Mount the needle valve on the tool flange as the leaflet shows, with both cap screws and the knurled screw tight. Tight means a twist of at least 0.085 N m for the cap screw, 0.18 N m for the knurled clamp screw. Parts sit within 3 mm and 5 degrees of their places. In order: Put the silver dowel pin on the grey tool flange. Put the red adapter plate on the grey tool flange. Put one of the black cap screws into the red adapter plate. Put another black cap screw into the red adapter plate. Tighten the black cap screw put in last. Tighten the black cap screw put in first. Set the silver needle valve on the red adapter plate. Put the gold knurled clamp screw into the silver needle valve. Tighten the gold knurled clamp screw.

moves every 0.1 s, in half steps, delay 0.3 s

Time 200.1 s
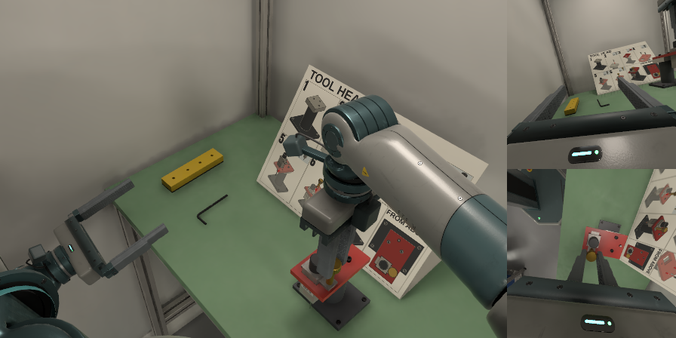C543 R527653355500600500571501570025e560590278 L444673407578477558561510421128e324693315

R498498500500352502500e502506498
R496498497502350500500e501504496
R498498498502348500500e501504496
R498498498502348500500e500508498
R498498500500350500500e500506502
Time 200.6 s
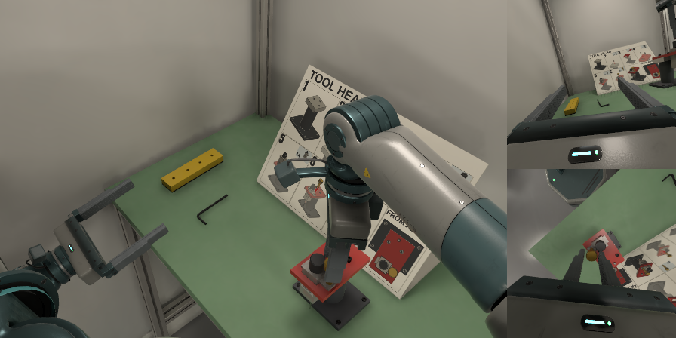C543 R527653354499600499498501600034e560592278 L444673407578477557561510421128e324693315

R498498502500350500500e500508502 Le499506504
R498498502500350502500e502508502
R498496502500348502500e502508502
R496500499500370502500e502506500
R496500499500414500500
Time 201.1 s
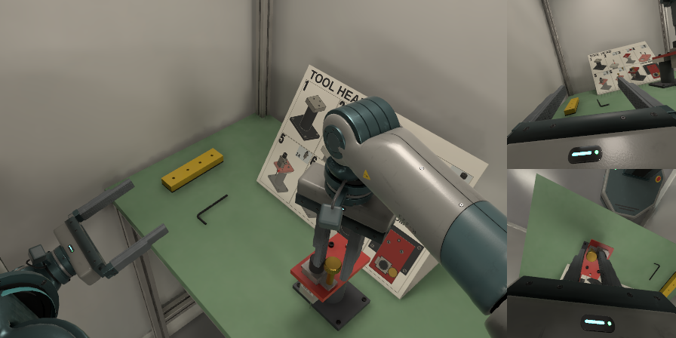C543 R527653354500600499412500548034e560593278 L444674407578477558561510421128e324694316

hold
hold
R498498500500496500500
hold
hold
